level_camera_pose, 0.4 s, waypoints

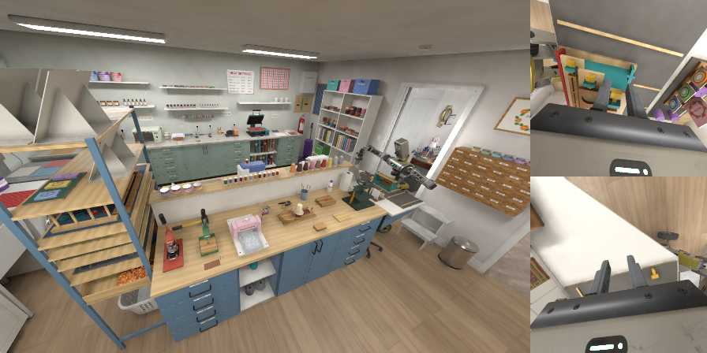R 1442 1082 2418, -4 100 4, 94 3 33, 30. L 1661 1024 1810, -7 98 16, -92 0 -40, 27. Base. Camera 1199, 2 49 87, 100 -5 0
R861771855496600504594503533030 L915756703493598516408500460027 B500500500

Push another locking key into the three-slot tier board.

L915756703493598516408500460013
